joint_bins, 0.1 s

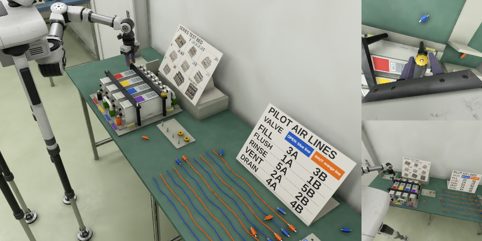R joints -69 110 94 113 73 79 -158, 683 95 152, 0 0 -100, 89 46 0, 37. Torso joints 681. Base. Camera 53 -1466 1082, 41 65 -64, 85 -53 1

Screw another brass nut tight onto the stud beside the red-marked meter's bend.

128 128 128 128 128 128 128 0 128 128 128 128
